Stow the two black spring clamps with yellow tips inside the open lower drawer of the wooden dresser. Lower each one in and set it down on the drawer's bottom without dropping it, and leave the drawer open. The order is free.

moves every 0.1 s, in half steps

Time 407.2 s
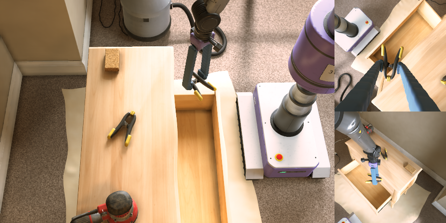C562 R539879493499600501422499437057e592679503

R563580484498528497500
R543594491498530497500
R525600495499530498500
R510604497498528501500
R499604498499528503500
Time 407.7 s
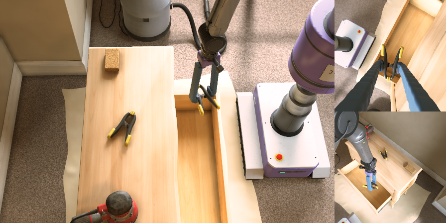C562 R549906490501600500408501461057e578697497

R497606499499528503500
R494606497499526503500
R495604499499524503500
R495606499499524503500
R496604500499522503500
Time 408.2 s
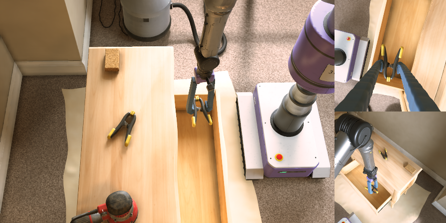C562 R548936490501600500401501485057e562724494

R497606502499522503500
R494604501499516503500
R496604500499510503500
R497604502
R497606502
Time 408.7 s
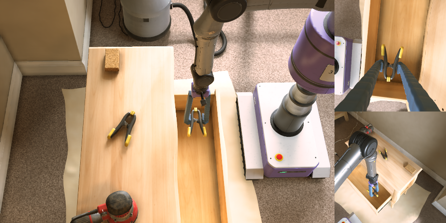C562 R547970490501600500400501498057e553753492

R498606501
R497606499
R497606499
R498602501
R500590500
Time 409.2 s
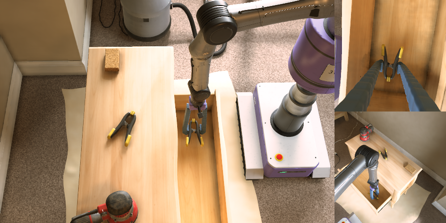C562 R546999491502600500400502498057e550783492

R502574499
R502548499
R503526501
R502516503
R502514503
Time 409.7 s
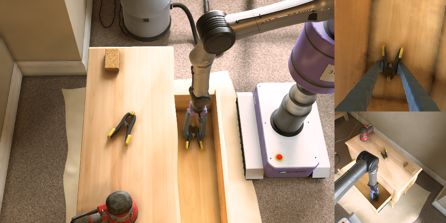C562 R546999491500600500400500498057e551797492

hold
hold
R500498500
hold
R500498500500500500525
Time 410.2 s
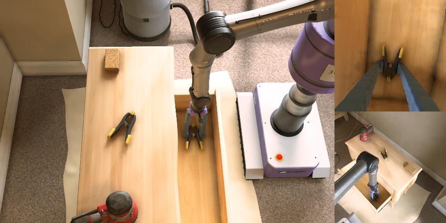C562 R546999491500600500400500498057e551798492

hold
hold
hold
hold
hold
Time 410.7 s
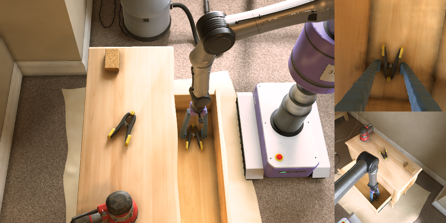C562 R546999491500600500400500498082e551798492

R500478500
R502454499
R502430499
R503412501
R501398502
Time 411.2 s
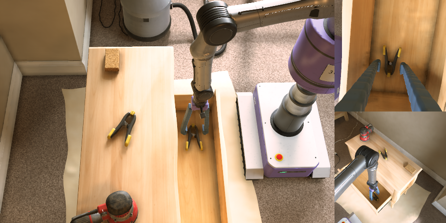C562 R547995491499600500400499498082e550784491

R500390500
R503388501
R503386501
R503386494
R503390485
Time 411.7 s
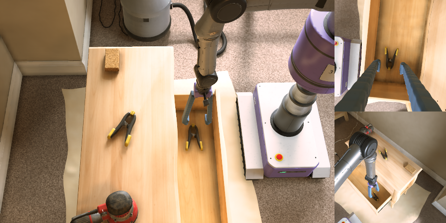C562 R547965490498600499400498498082e553754492

R502390471501502497500
R505392460501506497500
R507398452501508497500
R507402448502508496500
R507404445501506497500
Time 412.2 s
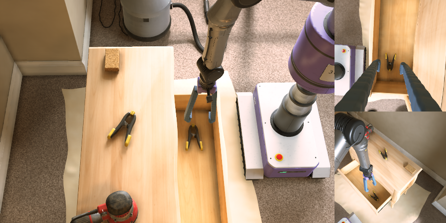C562 R548937477498600500400498503082e564727484

R507404445501508497500
R508400447501508497500
R507400448501508497500
R506398446499510498500
R506400446498510497500
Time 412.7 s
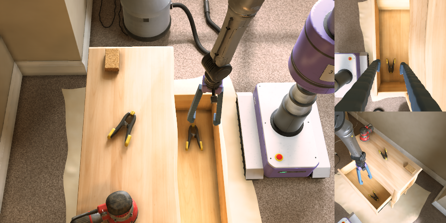C562 R550911462498600500401498512082e580704476

R505400449500510496500
R504400447501510497514
R495400447499510498500
R482400446499510498524
R461408453498510497500
